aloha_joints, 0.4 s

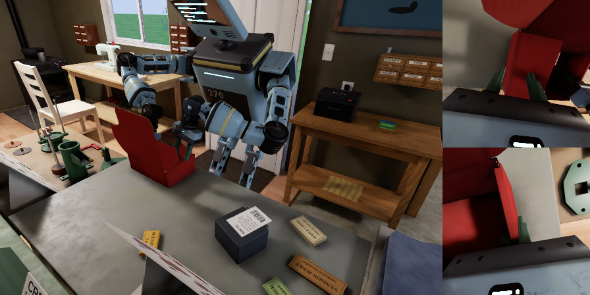R joints 122 33 -123 111 61 -59 -90, 508 -158 828, 35 -1 -94, 0 -100 1, 9. L joints 86 26 -62 108 60 -97 71, 499 69 915, 21 -18 -96, 0 -98 19, 46. Torso joints 423. Base. Camera 1112 695 1424, -72 -50 -48, -58 81 2
[1.494, 0.453, -1.075, 1.886, 1.048, -1.686, 1.235, 0.42, 2.122, 0.575, -2.142, 1.943, 1.065, -1.034, -1.570, 0.08, 0.423, 0.000, 0.000, 0.000]

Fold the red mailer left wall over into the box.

[1.522, 0.409, -1.134, 1.844, 1.008, -1.748, 1.240, 0.42, 2.119, 0.569, -2.144, 1.933, 1.074, -1.033, -1.577, 0.00, 0.423, 0.000, 0.000, 0.000]
